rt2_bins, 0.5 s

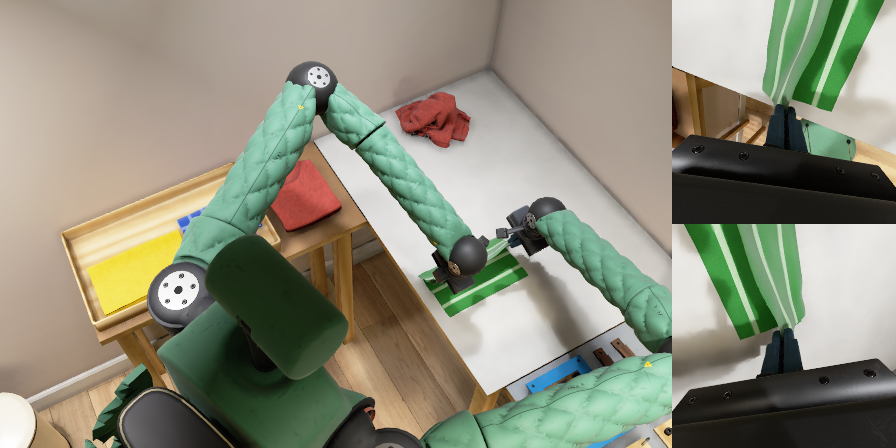R 826 -54 96, 11 31 -94, 31 89 33, 3. L 623 20 96, 12 31 -94, -31 -89 -34, 3. Base. Camera -187 -426 1620, 41 40 -82, 67 -75 -4

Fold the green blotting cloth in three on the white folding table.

0 121 107 103 158 117 127 255 121 107 102 159 117 127 255 128 128 128
